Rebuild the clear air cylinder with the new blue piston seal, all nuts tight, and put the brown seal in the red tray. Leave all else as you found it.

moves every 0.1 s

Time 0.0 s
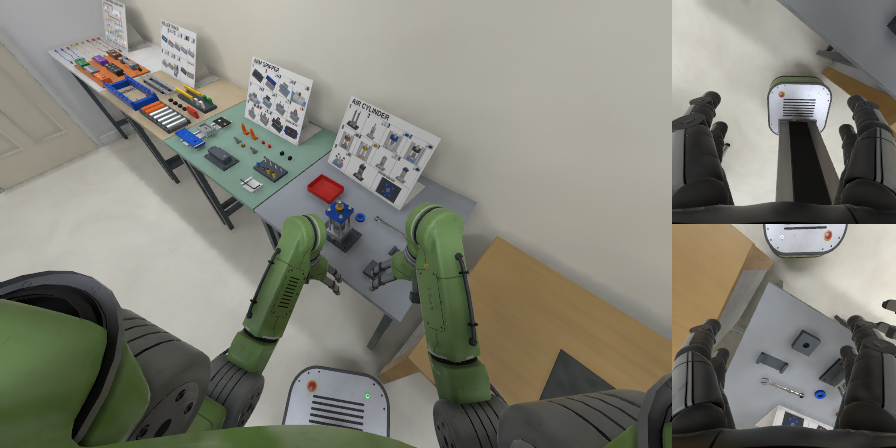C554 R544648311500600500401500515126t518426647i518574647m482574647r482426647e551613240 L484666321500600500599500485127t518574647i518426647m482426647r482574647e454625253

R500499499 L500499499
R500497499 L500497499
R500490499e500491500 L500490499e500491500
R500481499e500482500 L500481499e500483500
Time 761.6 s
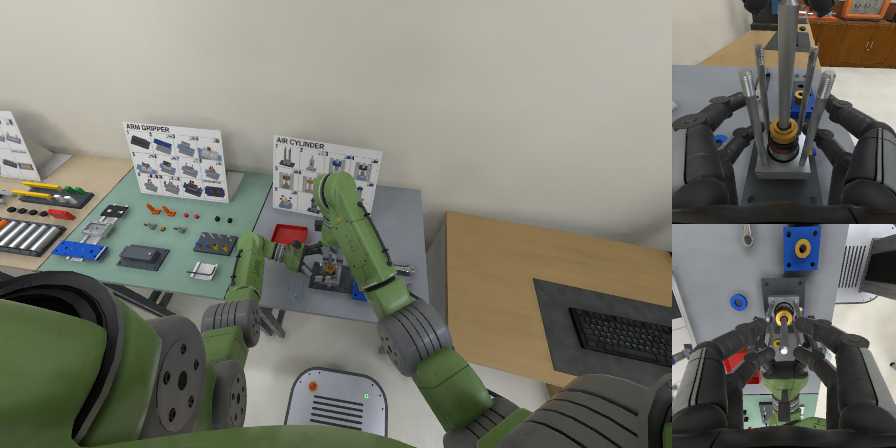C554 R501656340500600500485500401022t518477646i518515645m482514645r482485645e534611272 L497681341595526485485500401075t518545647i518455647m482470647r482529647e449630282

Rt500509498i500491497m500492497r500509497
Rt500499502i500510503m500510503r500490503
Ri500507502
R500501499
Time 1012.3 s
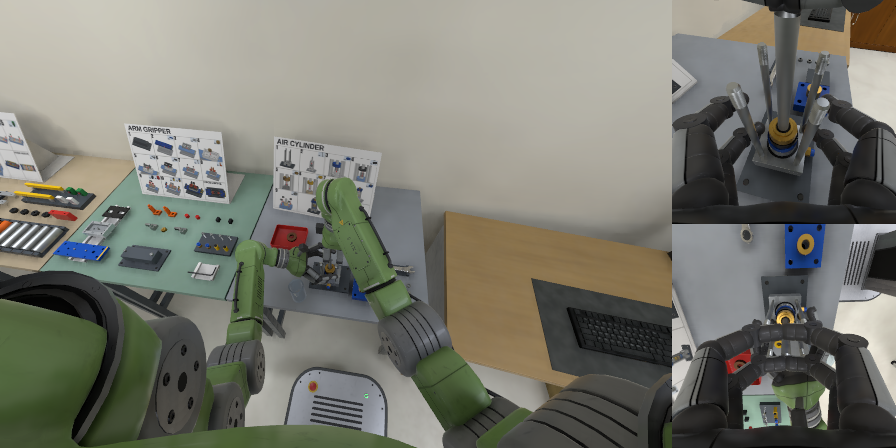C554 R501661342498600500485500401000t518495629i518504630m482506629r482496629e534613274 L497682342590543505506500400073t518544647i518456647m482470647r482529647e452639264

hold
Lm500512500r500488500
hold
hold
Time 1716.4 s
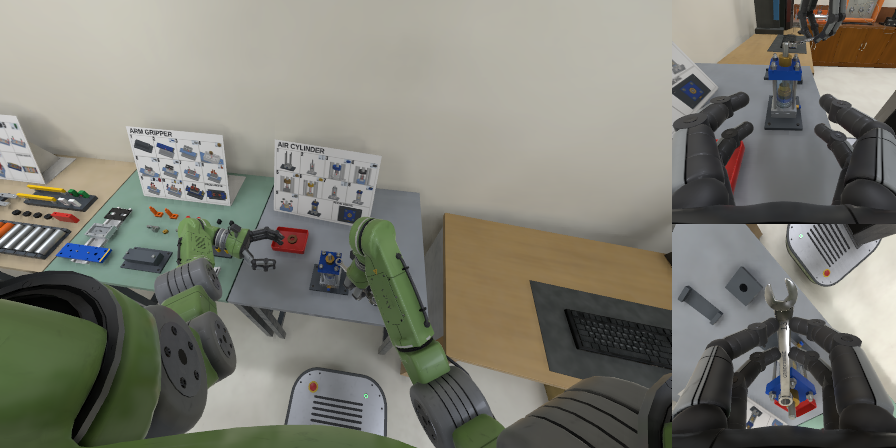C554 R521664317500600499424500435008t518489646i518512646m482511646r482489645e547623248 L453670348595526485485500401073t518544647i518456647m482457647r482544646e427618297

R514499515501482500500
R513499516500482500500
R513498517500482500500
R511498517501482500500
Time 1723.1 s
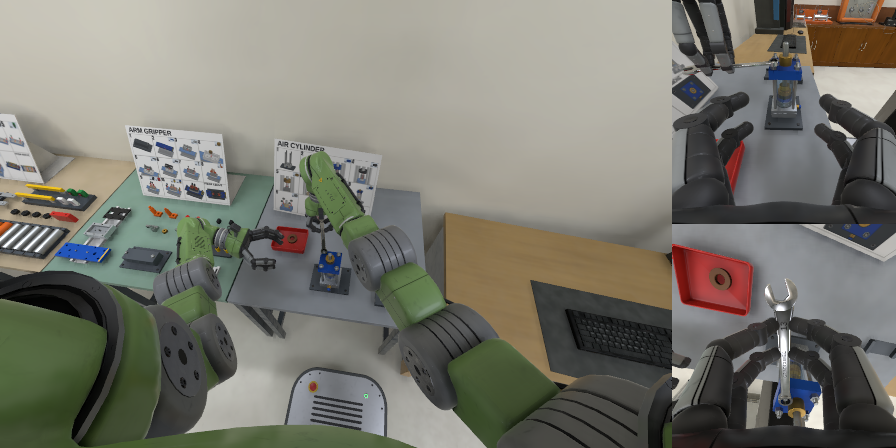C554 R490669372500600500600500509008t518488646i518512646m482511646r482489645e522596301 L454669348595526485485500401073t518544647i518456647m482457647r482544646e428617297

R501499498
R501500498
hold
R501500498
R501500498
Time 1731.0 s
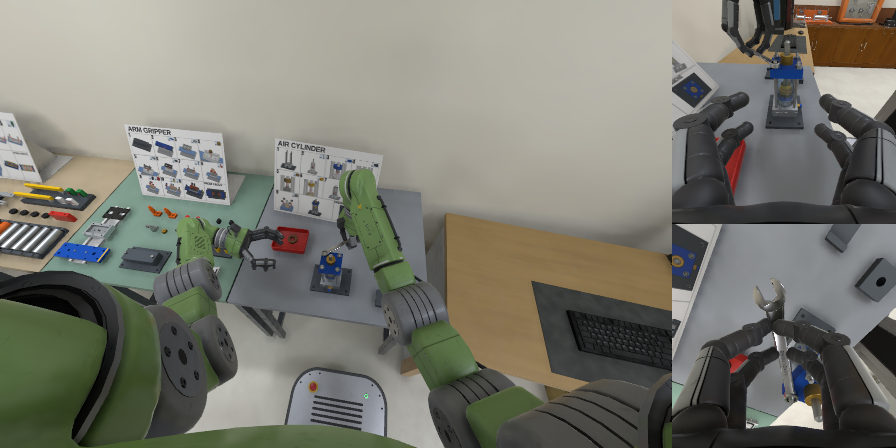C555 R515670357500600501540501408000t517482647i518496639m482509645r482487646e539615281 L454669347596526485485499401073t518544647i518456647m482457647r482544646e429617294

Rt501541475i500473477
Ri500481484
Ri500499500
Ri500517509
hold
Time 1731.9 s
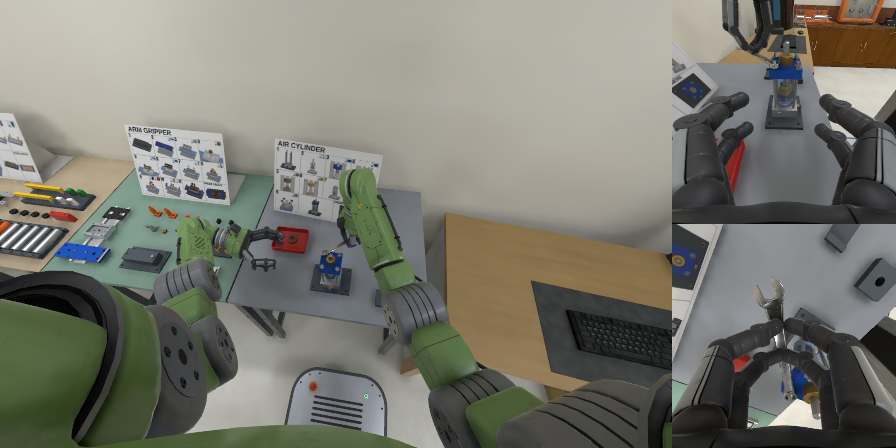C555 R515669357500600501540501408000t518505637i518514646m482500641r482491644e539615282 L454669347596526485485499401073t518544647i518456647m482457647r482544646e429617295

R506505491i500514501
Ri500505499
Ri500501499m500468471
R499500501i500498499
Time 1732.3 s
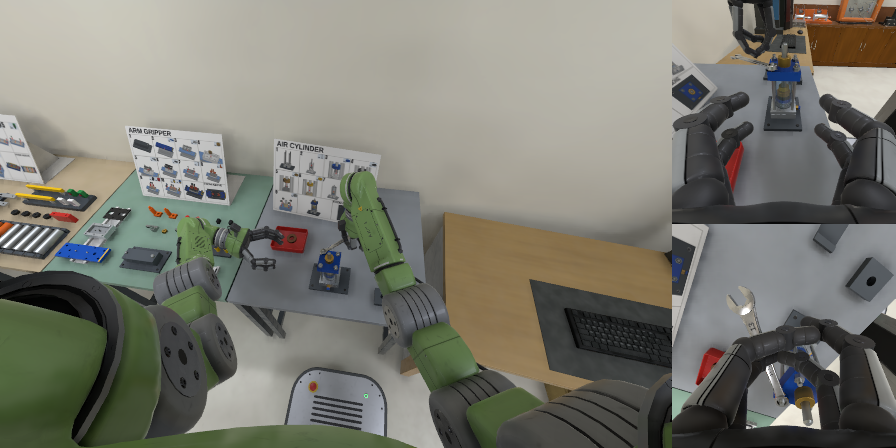C554 R515670356500600500538500408000t518523622i518525647m482498640r482490644e537616283 L453669348595526485485500401073t518544647i518456647m482457647r482544646e427617298

hold
hold
hold
hold
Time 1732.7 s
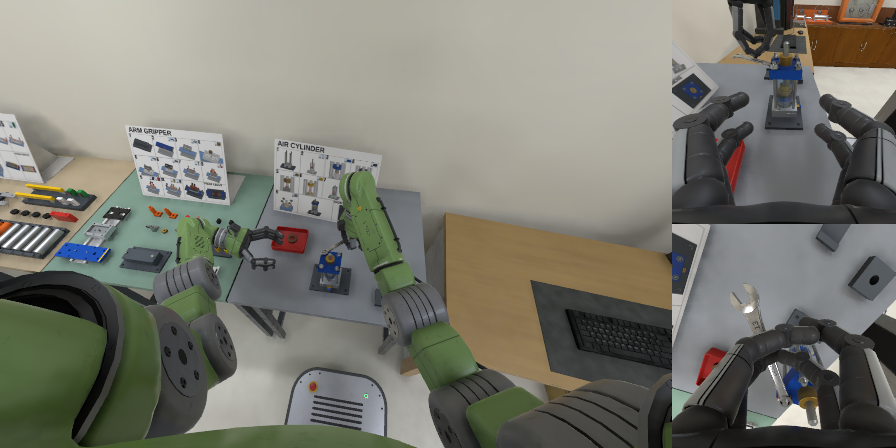C555 R516671356501600499538499408000t518523622i518523647m482499640r482491644e538616282 L453669348595526485485500401073t518544647i518456647m482457647r482544646e428617297

R502497498
R501495499
R500493500
R500493500
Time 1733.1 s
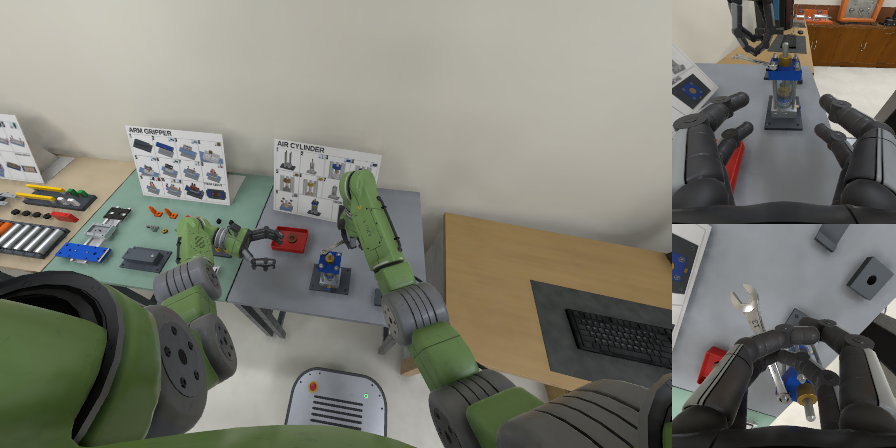C554 R515669356501600500538499408000t518523622i518523647m482499640r482491644e537615283 L453669348595526485485500401073t518544647i518456647m482457647r482544646e427617297

R501494499
R502495498
hold
hold
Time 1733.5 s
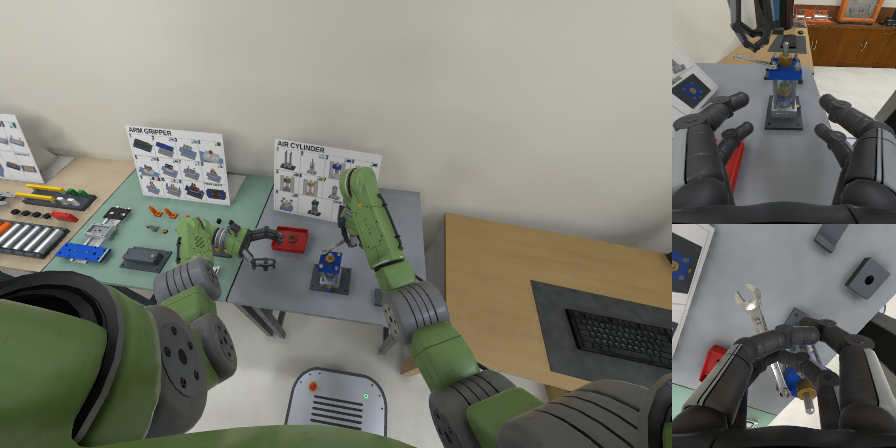C554 R516667356501600500538499408000t518523622i518523647m482499640r482491644e538614283 L453669348595526485485500401073t518544647i518456647m482457647r482544646e428617297

hold
hold
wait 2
R500499499
hold
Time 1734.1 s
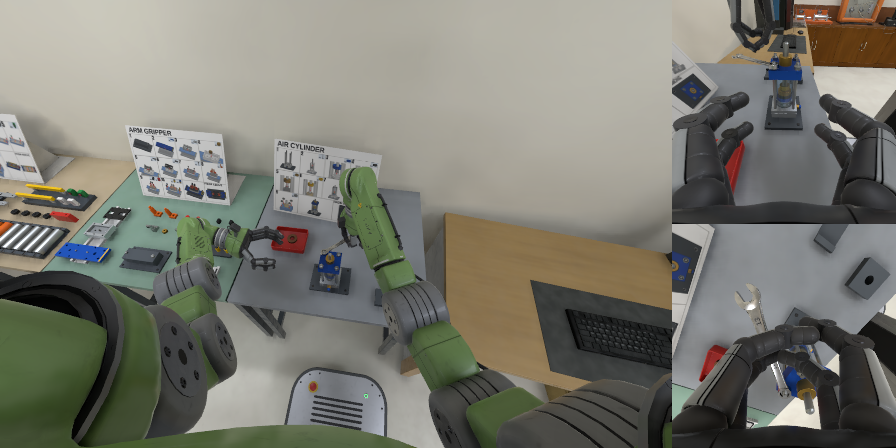C554 R516667356501600500538499408000t518523622i518523647m482499640r482491644e538614283 L453669348595526485485500401073t518544647i518456647m482457647r482544646e428617297

hold
R501500499
hold
Rt500479519i500487500m500485492r500526487
R500499499500499501500t500464524i500493500m500518507r500493502
R500499500500498501500t500465519i500499500m500522506r500488502
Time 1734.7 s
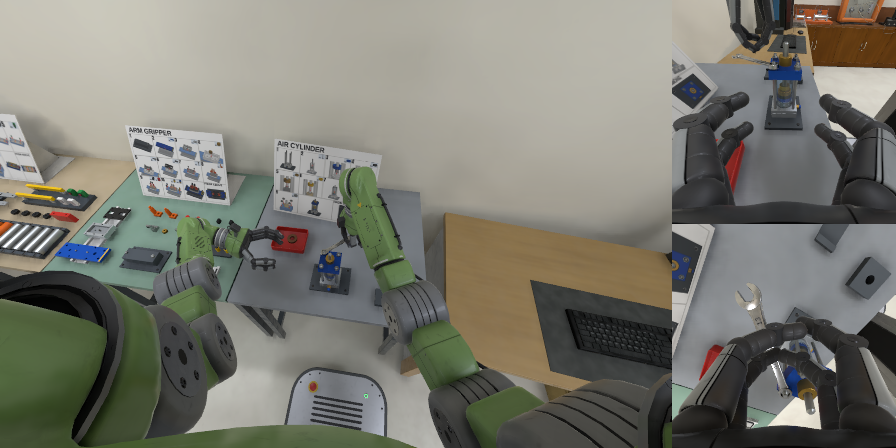C554 R515667357500600499539499408000t518506638i518518648m482501642r482490645e538614283 L453669348595526485485500401073t518544647i518456647m482457647r482544646e428617297

R500499502499497502500t500474509i500503499m500520505
R500500503499496502500t500487502
R499500504499495503500t500493501
R498500503499494503500r500499500
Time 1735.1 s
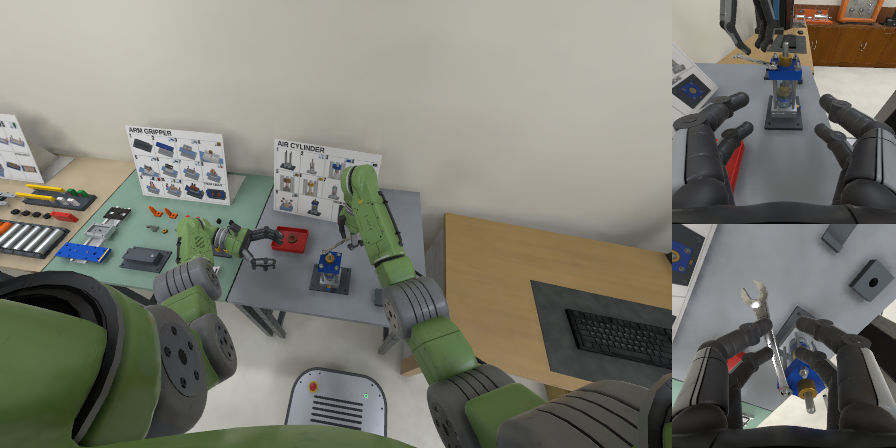C554 R515668358498600498544499410024t518480646i518521647m482520646r482479647e538613285 L453669348595526485485500401073t518544647i518456647m482457647r482544646e428617297

R499499503499494503500
R499499503498494503500
R499499504498494504500
R499499504499494504500
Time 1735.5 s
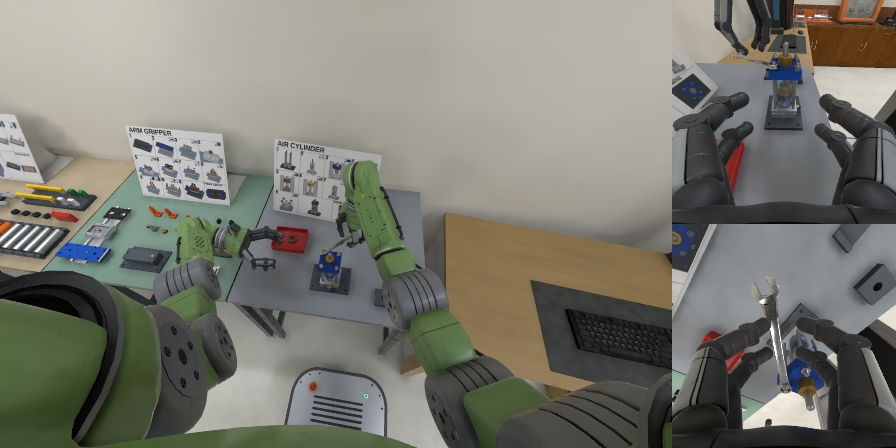C554 R514667360494600495551499414025t518479647i518521647m482521647r482479647e538611289 L453669348595526485485500401073t518544647i518456647m482457647r482544646e428617297

R499499504499494503500
R499500503499494503500
R499501503499495502500
R500503501499497502500
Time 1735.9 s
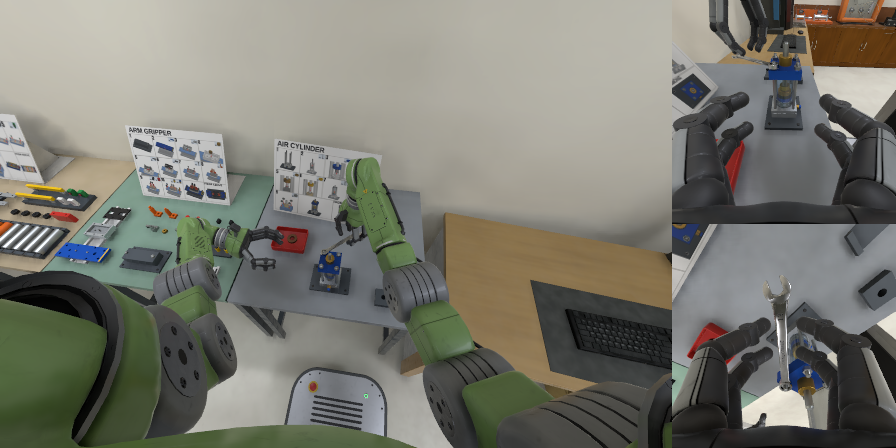C554 R513668362490599493558500418026t518479647i518521647m482521647r482479647e538610292 L453669348595526485485500401073t518544647i518456647m482457647r482544646e428617297

R500504500
R501506499
R501507499
R501506499
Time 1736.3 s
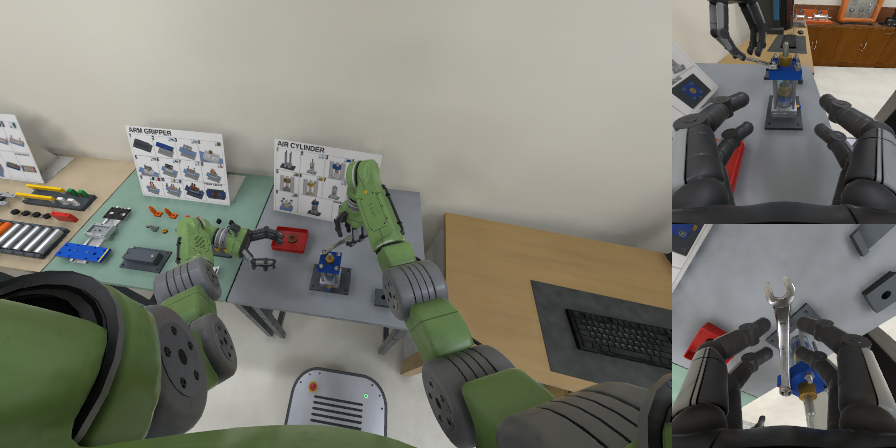C554 R512671362489599491559500419026t518479647i518521647m482521647r482479647e538610292 L453669348595526485485500401073t518544647i518456647m482457647r482544646e428617297

R501506498
R501506498
R501505499
R501503499
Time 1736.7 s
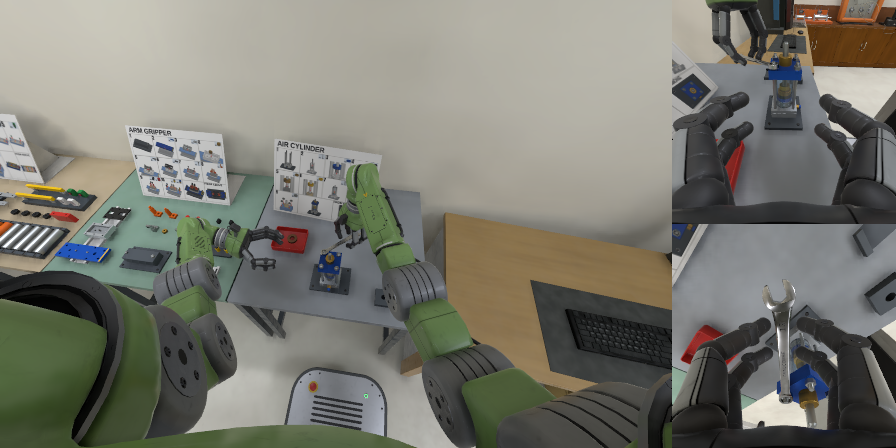C554 R512673362489599492559500419026t518479647i518521647m482521647r482479647e538611292 L453669348595526485485500401073t518544647i518456647m482457647r482544646e428617297

hold
hold
hold
R500498498
R499498498
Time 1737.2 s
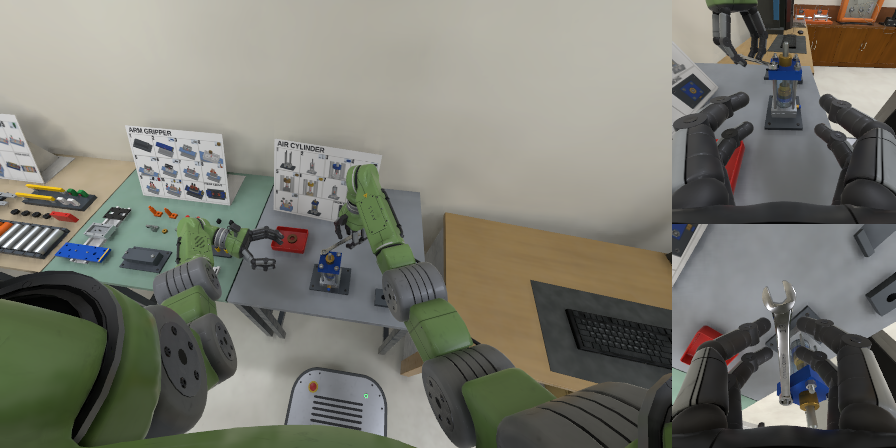C554 R512674362489599492559500419026t518479647i518521647m482521647r482479647e538611292 L453669348595526485485500401073t518544647i518456647m482457647r482544646e428617297

R499498498
hold
hold
hold
Rt500505500i500495500m500495500r500505500
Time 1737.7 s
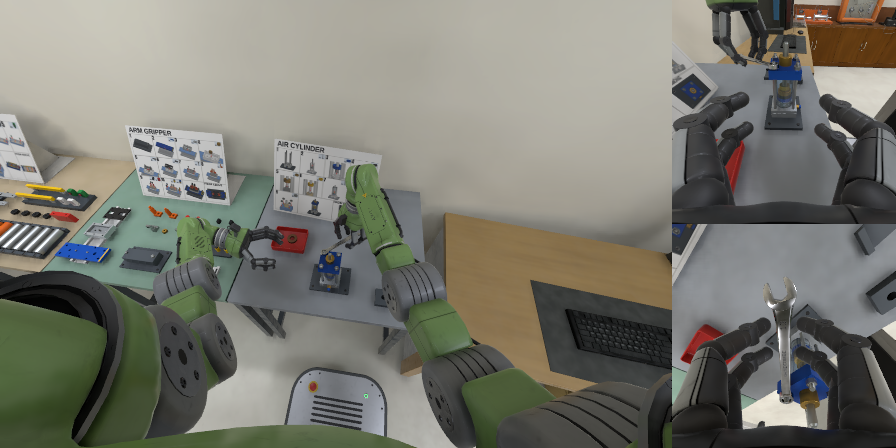C554 R512673362489599492559500419026t518479647i518521647m482521647r482479647e538611292 L453669348595526485485500401073t518544647i518456647m482457647r482544646e428617297

hold
Rt500505500i500495500m500495500r500505500
Rt500505500i500495500m500495500r500505500
Rt500505500i500495500m500495500r500505500
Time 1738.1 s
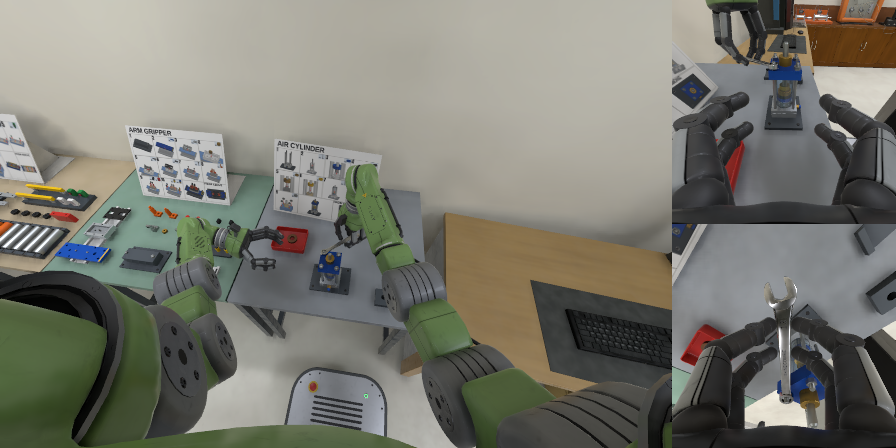C554 R512673362489599492559500419013t518486647i518515647m482515647r482485647e538611292 L453669348595526485485500401073t518544647i518456647m482457647r482544646e428617297

Rt500505500i500495500m500495500r500505500
Rt500500499i500500499m500499500r500505500
Rt500504498i500495498m500495498r500504498
Rt500509496i500487495m500488495r500511495
Rt500514494i500480491m500481491r500517491
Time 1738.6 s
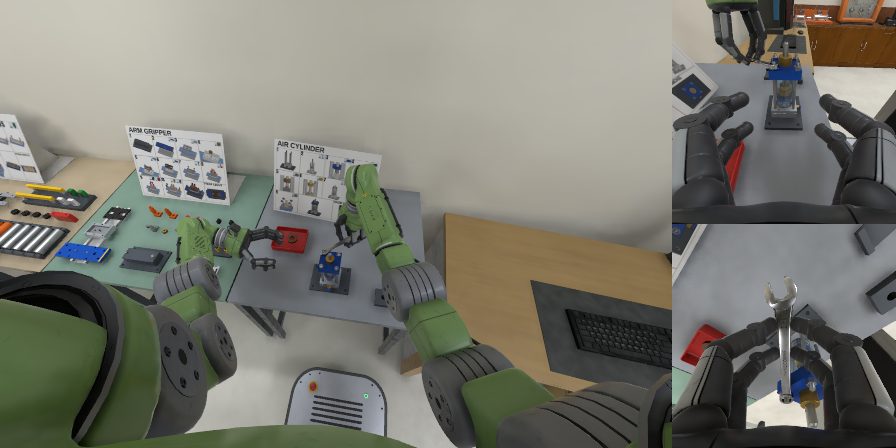C554 R512673362489599492559500419010t518487647i518514647m482513647r482488646e538611292 L453669348595526485485500401073t518544647i518456647m482457647r482544646e428617297

Rt500515493i500479490m500479490r500519491
hold
Ri500480491m500480491
Rt500514494
hold
Rt500523488i500468482m500468482r500530483
Rt500534479i500455467m500456467r500543468
Rt500535477i500453464m500454464r500545465
hold
Rm500454464
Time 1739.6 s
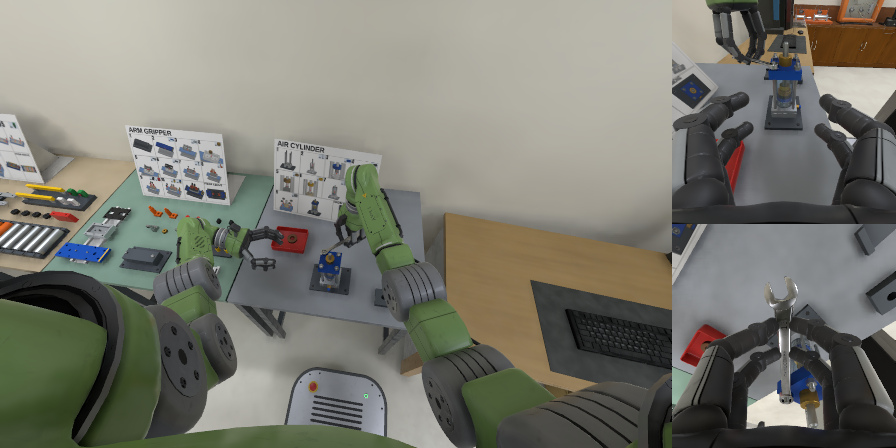C554 R512673362489599492559500419008t518489646i518513646m482512646r482489645e538611292 L453669348595526485485500401073t518544647i518456647m482457647r482544646e428617297

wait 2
R501497499501500499500
R501496499502500498500
R500495498503500497500
R500495498503500496500
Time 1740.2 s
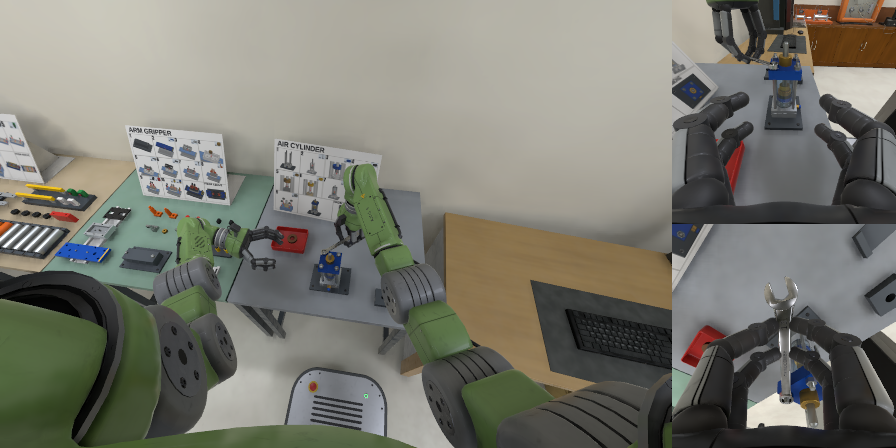C554 R512672362492599494559500420008t518489646i518513646m482512646r482490645e537612291 L453669348595526485485500401073t518544647i518456647m482457647r482544646e428617297

R500495498503500496500
R500494499503500497500
R500495498502500497500
R500496498502500497500
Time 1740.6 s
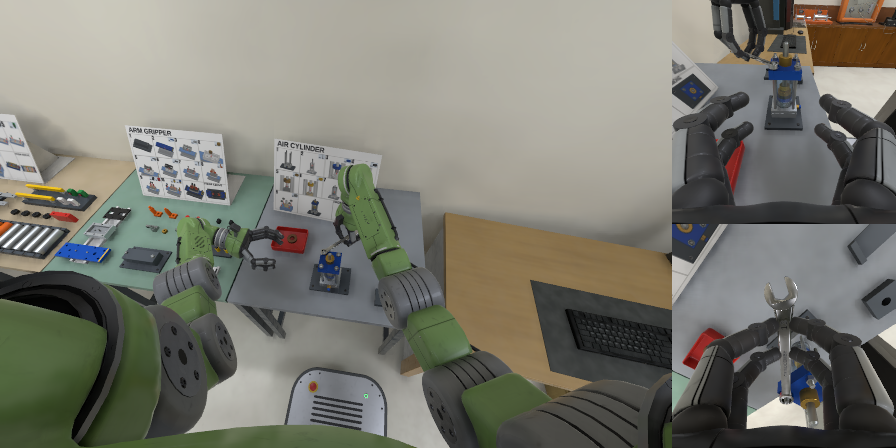C554 R512671362496600498560501420008t518489646i518513646m482512646r482490645e536612289 L453669348595526485485500401073t518544647i518456647m482457647r482544646e428617297

R501496498
R501497498501500498500
hold
hold
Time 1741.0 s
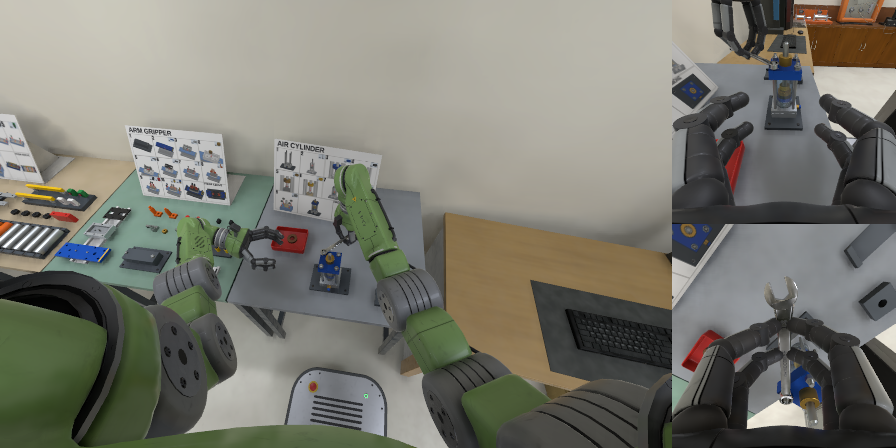C554 R512670362500600500560500420004t518491645i518511645m482510645r482491645e535612288 L453669348595526485485500401073t518544647i518456647m482457647r482544646e428617297

hold
R501498499
hold
R501497499
R501497498
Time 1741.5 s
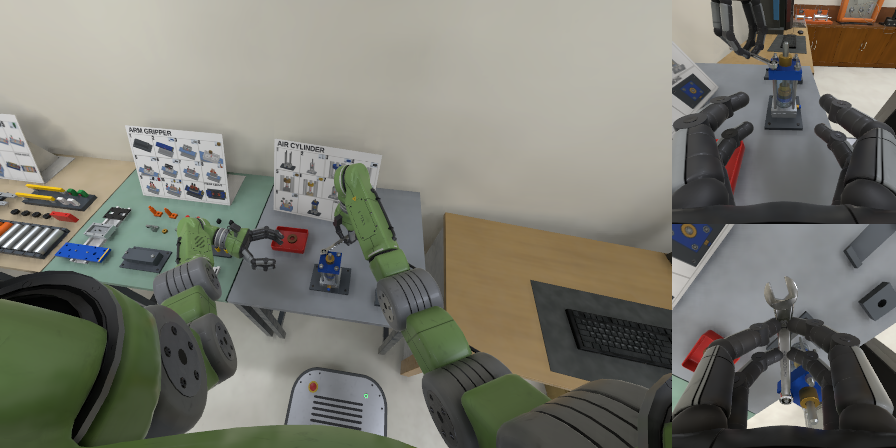C554 R512669362500600500560500420004t518491645i518511645m482510645r482491645e535612288 L453669348595526485485500401073t518544647i518456647m482457647r482544646e428617297

hold
hold
hold
hold
hold
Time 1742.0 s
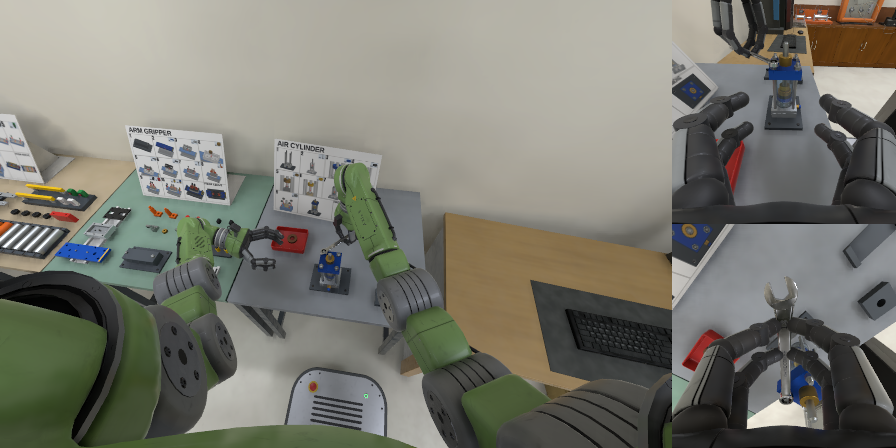C554 R512669362500600500560500420004t518491645i518511645m482510645r482491645e535612288 L453669348595526485485500401073t518544647i518456647m482457647r482544646e428617297

hold
hold
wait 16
R501498499
R501497499
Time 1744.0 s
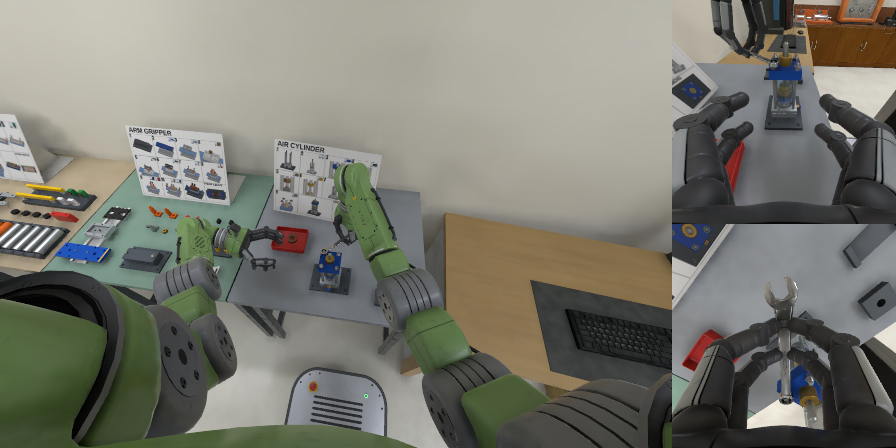C554 R512669362500600500560500420004t518491645i518511645m482510645r482491645e535612288 L453669348595526485485500401073t518544647i518456647m482457647r482544646e428617297

R501495499
R501494498
R501493498
R501493498
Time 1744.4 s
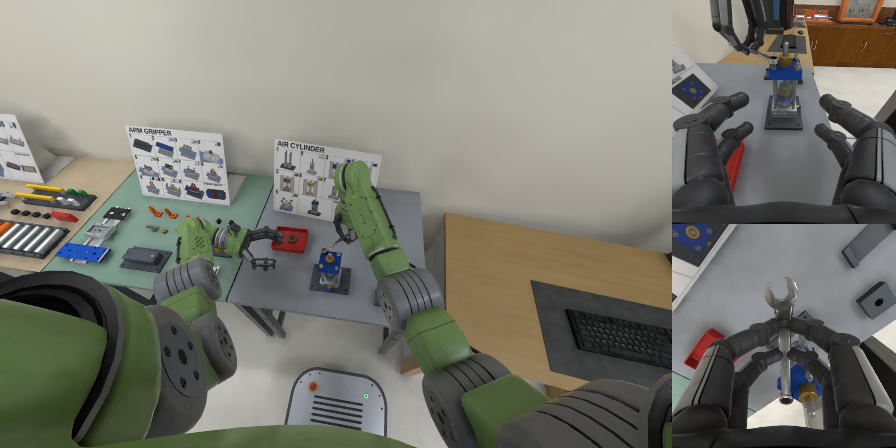C554 R512667362500600500560500420004t518491645i518511645m482510645r482491645e535611288 L453669348595526485485500401073t518544647i518456647m482457647r482544646e428617297

R501495499
hold
hold
hold
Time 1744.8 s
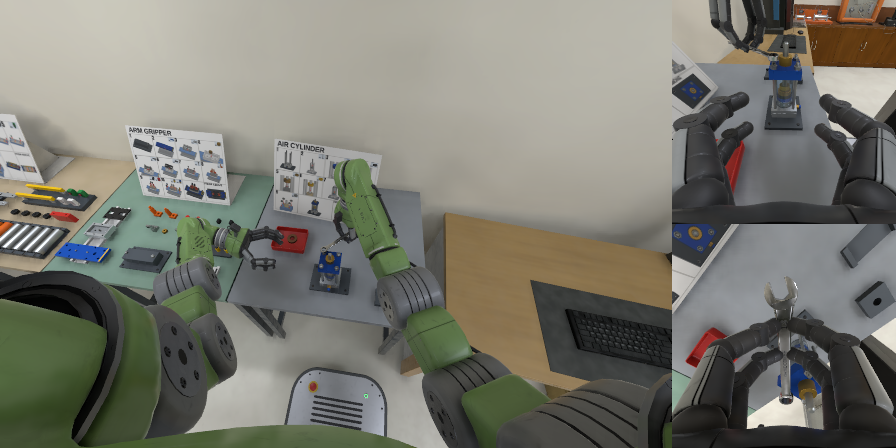C554 R512666362500600500560500420004t518491645i518511645m482510645r482491645e535610289 L453669348595526485485500401073t518544647i518456647m482457647r482544646e428617297

R502497498500501500500
R504496498500502501500
R508495497500505501500
R513496495500508501500
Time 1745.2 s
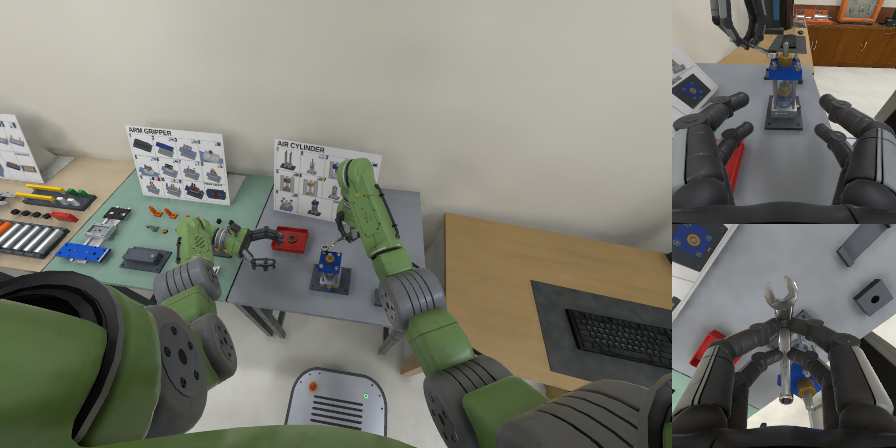C554 R514665361499600499555500417004t518491645i518511645m482510645r482491645e536611288 L453669348595526485485500401073t518544647i518456647m482457647r482544646e428617297

R516496494500510500500
R517498492500511500500
R517498491500512500500
R516499489500512500500
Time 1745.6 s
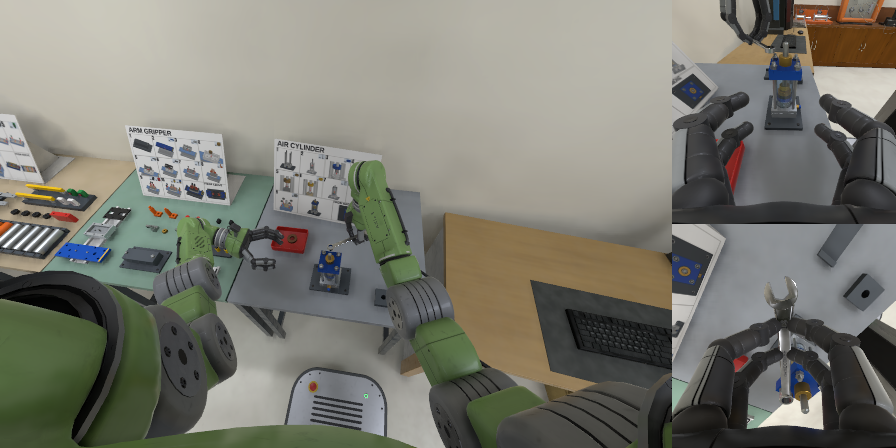C554 R521664359499600500541500409004t518491645i518511645m482510645r482491645e539613285 L453669348595526485485500401073t518544647i518456647m482457647r482544646e428617297

R515499488500511500500
R514500487499510500500
R513500486499510500500
R512500485500510500500
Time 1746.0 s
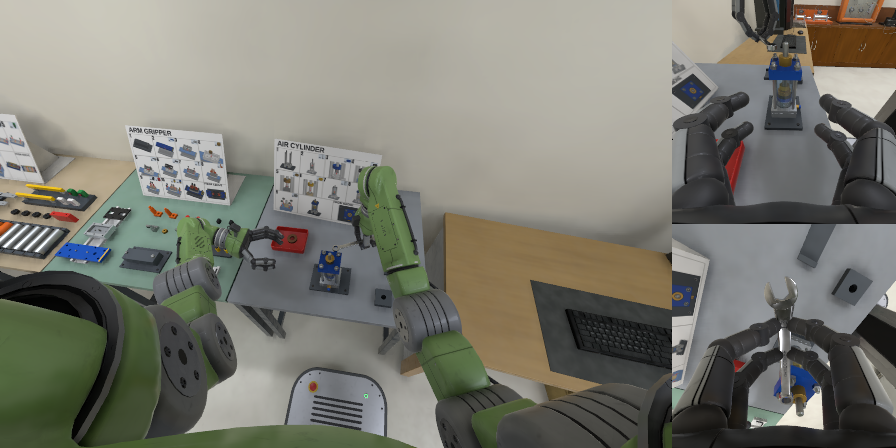C554 R525664354499600500529500404004t518491645i518511645m482510645r482491645e542615280 L453669348595526485485500401073t518544647i518456647m482457647r482544646e428617297

R510502485500509500500
R508502488500508500500t501531479r500542467
R506503492499505500500
R503503495
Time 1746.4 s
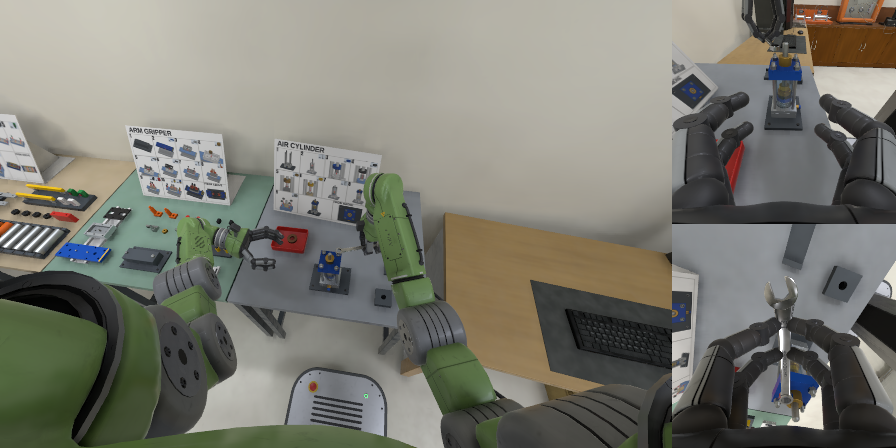C554 R528665350499600500518500402004t519491645i518511645m482510645r482491645e544618275 L453669348595526485485500401073t518544647i518456647m482457647r482544646e427617297

hold
R500500499500500500500
hold
hold
R501500498
